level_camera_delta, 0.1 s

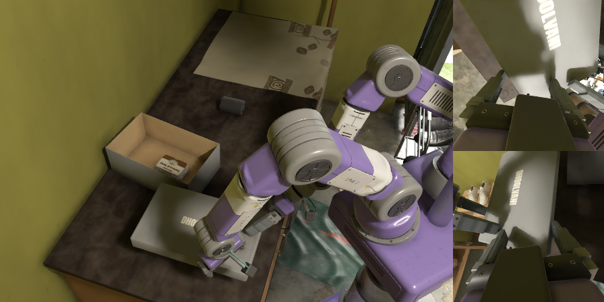R 68 955 628, -76 62 -20, 0 30 95, 94. L -5 958 511, 8 96 28, 77 -24 59, 94. Camera 1082, 0 74 67, 100 0 0

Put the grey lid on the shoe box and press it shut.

R498475493498497501500 L504477506502502498500
